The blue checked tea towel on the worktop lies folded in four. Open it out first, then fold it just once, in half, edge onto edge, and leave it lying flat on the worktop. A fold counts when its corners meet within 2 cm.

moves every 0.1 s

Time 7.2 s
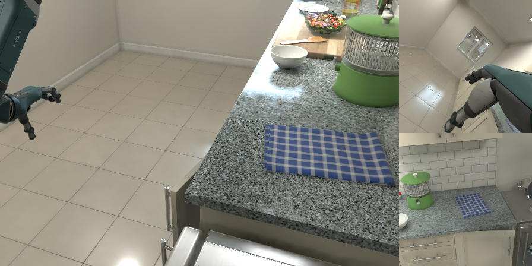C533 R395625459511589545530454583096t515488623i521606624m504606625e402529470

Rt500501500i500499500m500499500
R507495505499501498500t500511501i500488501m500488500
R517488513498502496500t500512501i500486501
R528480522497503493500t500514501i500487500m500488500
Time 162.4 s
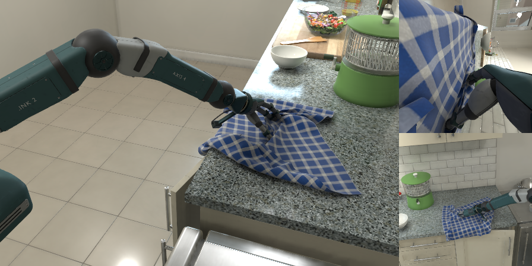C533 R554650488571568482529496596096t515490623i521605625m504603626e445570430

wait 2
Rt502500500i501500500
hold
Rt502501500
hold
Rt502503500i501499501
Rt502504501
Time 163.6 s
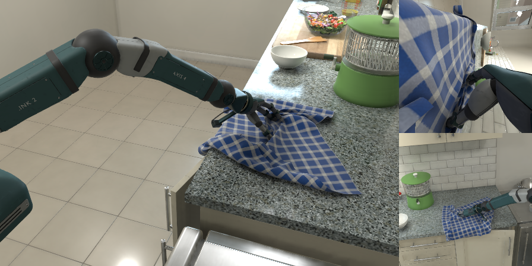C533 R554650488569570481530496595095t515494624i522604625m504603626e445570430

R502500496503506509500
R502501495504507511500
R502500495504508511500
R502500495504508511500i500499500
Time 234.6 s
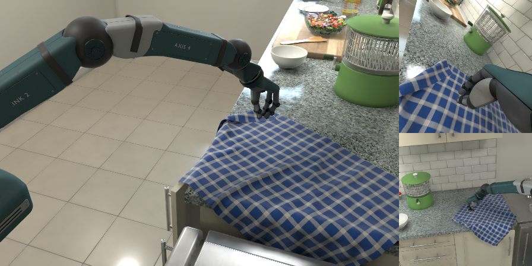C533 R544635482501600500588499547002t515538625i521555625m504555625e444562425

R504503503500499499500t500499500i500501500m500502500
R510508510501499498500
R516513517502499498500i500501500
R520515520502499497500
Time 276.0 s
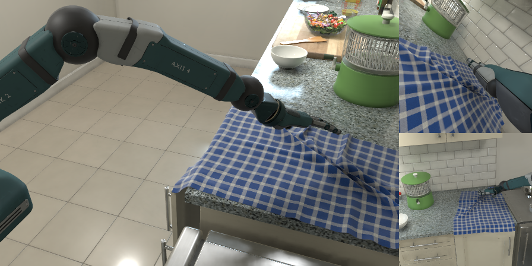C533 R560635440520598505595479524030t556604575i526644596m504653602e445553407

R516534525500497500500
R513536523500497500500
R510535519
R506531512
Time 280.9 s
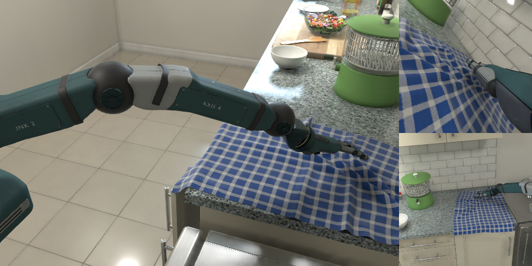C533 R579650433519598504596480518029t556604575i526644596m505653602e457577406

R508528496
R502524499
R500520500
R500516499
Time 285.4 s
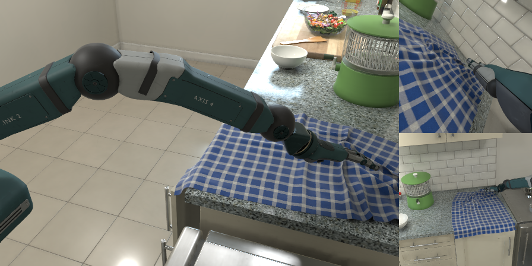C533 R577643415520598502597479510029t556604575i526644596m504653602e454566399

R533523476500504500500
R528524480500503499500
R519525486500502499500
R510525491
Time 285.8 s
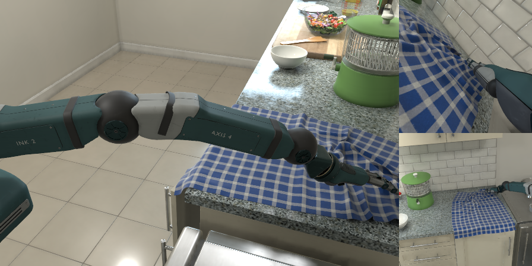C533 R586653408520598501598480506029t556604575i526644596m504653602e461587396

R504523496
R501520499
R500517500
R500513501
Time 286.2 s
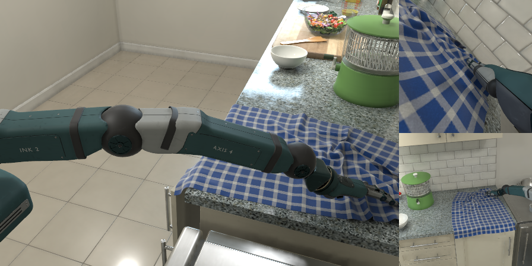C533 R587661408521598501598479506029t556604575i526644596m504653602e462595396

R499508500
R499503500
R500501500
hold
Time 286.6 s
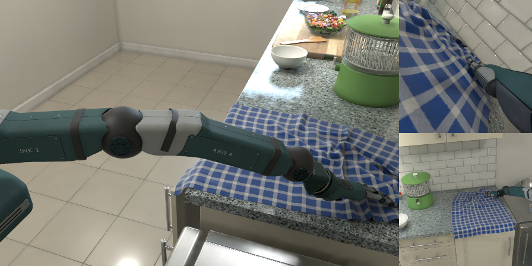C533 R587662408521598501597479506030t556604575i526644596m504655600e462595396

Rm500498502
hold
R499501499m500498503
R499501492500501501500
R500500484500502500500m500497504
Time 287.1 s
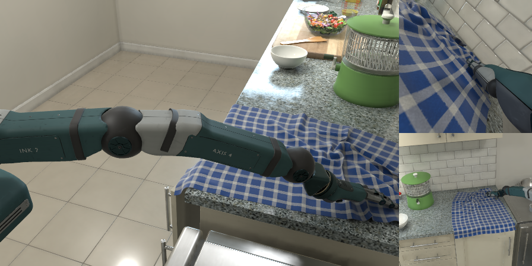C533 R587662406521598501598479506030t556604575i526644596m505655600e462595395

R500500479500503500500
R500500478500503501500m499497503
R500500479500503501500
R501501479500503501500m499497503
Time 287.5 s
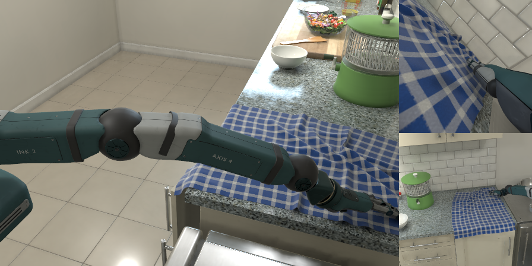C533 R587662397522598500598478502030t556604575i526644596m505654602e462594392

R501501479500503501500
R500502479500503501500
R499502479500503501500
R499502477501504501500
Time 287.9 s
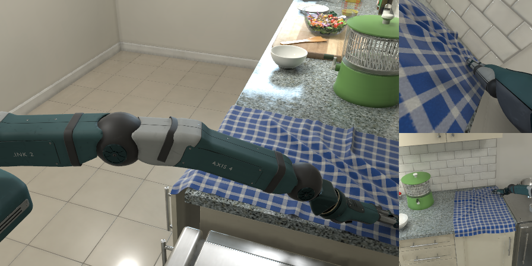C533 R587662389522598499598478498030t556604575i526644596m505654601e463595389

R499502477501504501500m498497503
R499501479500503501500
R498493484
R499484491500501501500
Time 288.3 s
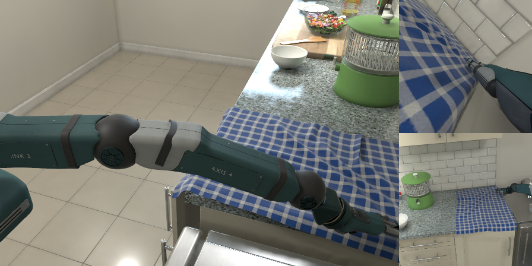C533 R587660382521598498598479494029t556604575i526644596m504652603e462594385

R499475496
R497471500m501501499
R492470505m501502498
R486472512500498500500
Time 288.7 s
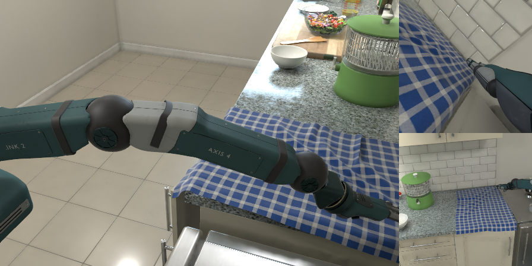C533 R585649383521598499598479494029t556604575i526644596m504652603e461584385

R477477521500497500500
R469481528500496500500
R464484532500495501500
R463484535500495501500
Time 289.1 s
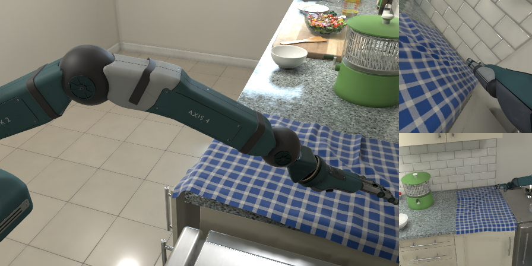C533 R572641394522598500598478500029t556604575i526644596m504653602e453563389

R464486534500495501500
R463486534500495501500
R461486534500495501500
R460486536500494501500
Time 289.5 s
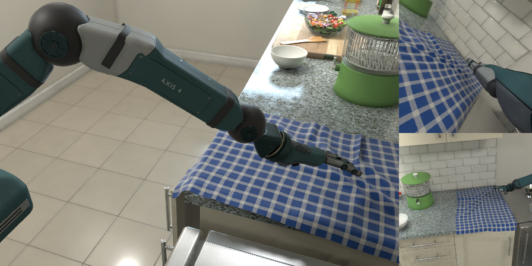C533 R557636407522598501597478507029t556604575i526644596m504653602e443548394

R462487535500494501500
R465488534500494501500
R470490531500495501500
R476493525500496501500
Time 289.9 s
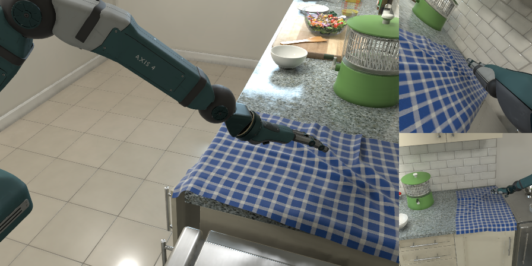C533 R543631420521598503596479515029t556604575i526644596m504653602e433538398

R486497515
R495499507500499501500
hold
R500500501500500500500
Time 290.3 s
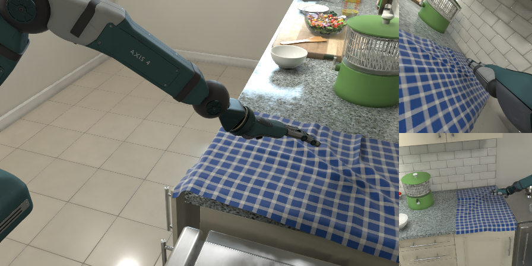C533 R541631422520598503596479517029t556604575i526644596m504653602e431537399

hold
hold
R490499512500498500500
R480499525500495500500
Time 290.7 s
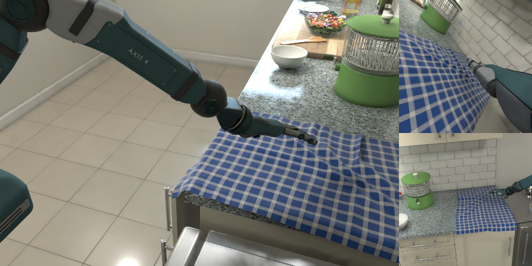C533 R538630425521598504596479518029t556604575i526644596m504653602e430536400

R472498535500493500500
R469499539500492501500
R468498542500491501500
R468498544500491501500
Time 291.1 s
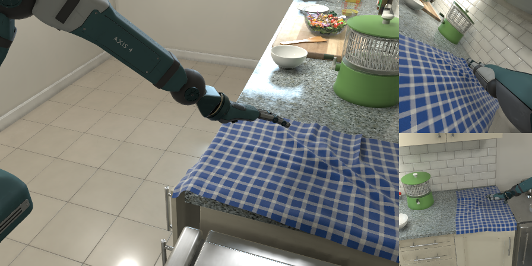C533 R526630441520598506593479530029t556604575i526644596m504653602e423532404

R468499545500491501500
R469500545500490501500
R470500544500490501500
R469500544500490501500
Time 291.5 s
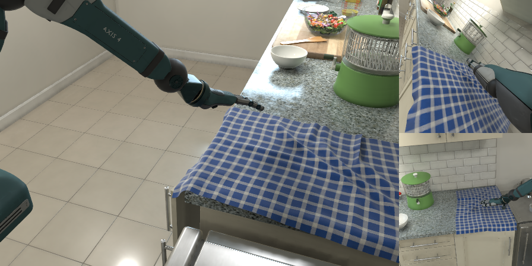C533 R514630458518598508589480542029t556604575i526644596m504653602e418530408

R468500544500490501500
R467500544500490501500
R473499539500491501500
R480498533501493500500
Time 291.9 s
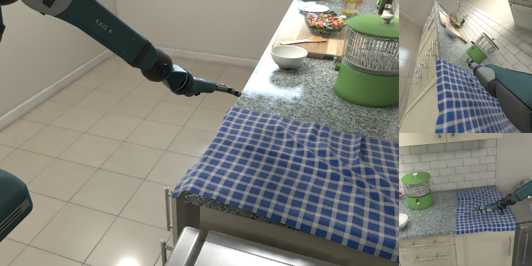C533 R502629474516598509582481553029t556604575i526644596m504653602e414529413

R489499520
R495500509
hold
hold
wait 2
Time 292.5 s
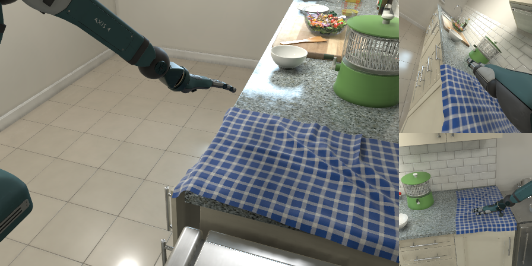C533 R500629478516598511581480555029t556604575i526644596m504653602e413529414

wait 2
R499500501
hold
R500500500
hold
Rt503498501i500498502
Rt518481511i499490511m500494506
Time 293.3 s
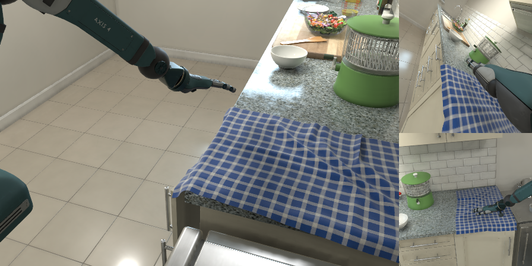C533 R500629478516598511581480555030t558603575i526642598m504653602e413529414

Rt521452530i497482517m500481515
Rt500425543i495469523m500466519
Rt457410540m500464516
Rt442429521i498481510
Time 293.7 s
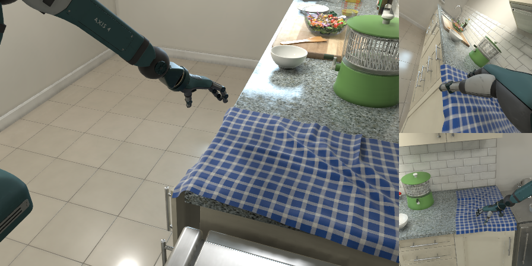C533 R500629478516598511581480555081t550518624i521612622m504615624e413529414

Rt459460505m500486503
Rt482480497
Rt493491498
Rt493495498
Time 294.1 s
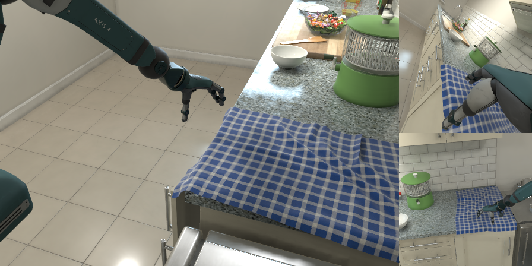C533 R500629478516598511581480555096t519489623i521606624m504606625e413529414

hold
hold
Rt499500500
hold
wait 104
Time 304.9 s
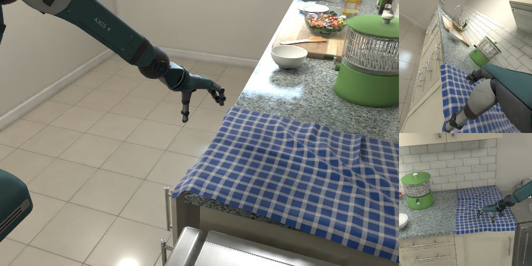C533 R500629478516598511581480555096t515488623i521606624m504606625e413529414

R502503509502498496500t500515501i500486501m500490500
R503507519505497492500t500517501i500484501m500488500
R503510527507496489500t500515501i500486500m500488500
R503510531509496488500t500511500i500489500m500488500
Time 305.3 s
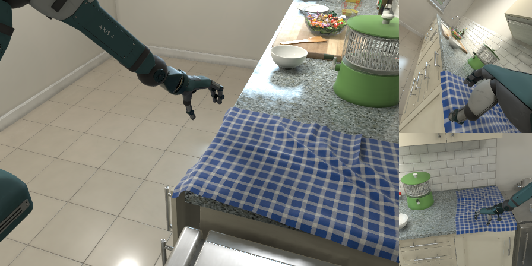C533 R502632486527595519576468556072t515505624i521590625m504593625e415531417

R503510533510496487500i500494500m500488500
R503510534511496487500t500503500i500498500m499500500
R504510534511496487500t500511500i500493500m500499500
R505510534510496487500t500501500i500498500m500497500
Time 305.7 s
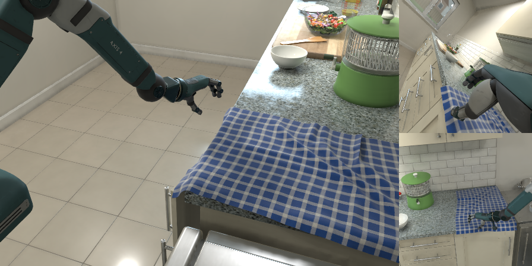C533 R504635500541585534565447554056t515514624i521582625m504588625e421539426

R507513532510497488500t500507500i500495500
R508517529510497489500t500496500i500502500
R510521524509498490500
R512523520508499491500
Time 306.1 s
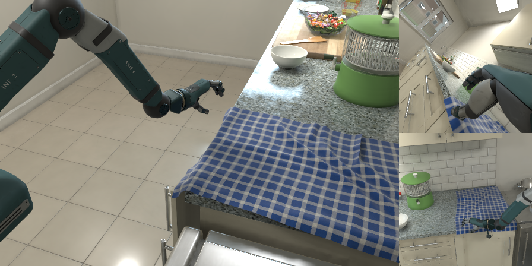C533 R509642512552573545554431549056t515512624i521583625m504583625e428551435

R512524518507499492500
R511524517507499492500
R511523515506499493500
R510520513506500494500
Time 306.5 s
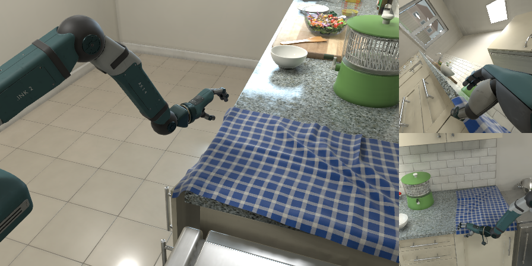C533 R514651519558563552546422543057t515511624i521583625m504583625e435566442

R507512508504500496500
R502505503
hold
hold
